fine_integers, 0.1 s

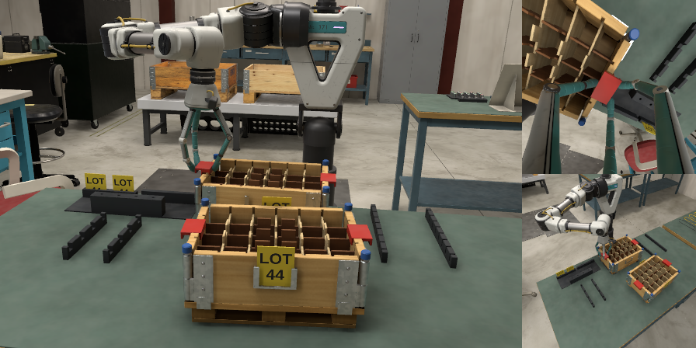R 385 -287 147, 0 -2 -100, 0 -100 2, 40, tips 0 -30 199, 20 15 198, -19 15 199. Base. Camera 1520 -5 507, -94 -11 -31, -13 99 2
38509,-28667,14707,31181,53,40,4012,0,-3028,19949,1966,1507,19847,-1897,1522,19866,0,0,0

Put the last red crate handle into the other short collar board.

38420,-28544,13782,31186,54,50,2512,0,-2328,19849,1666,1107,19747,-1697,1122,19766,5,1,0
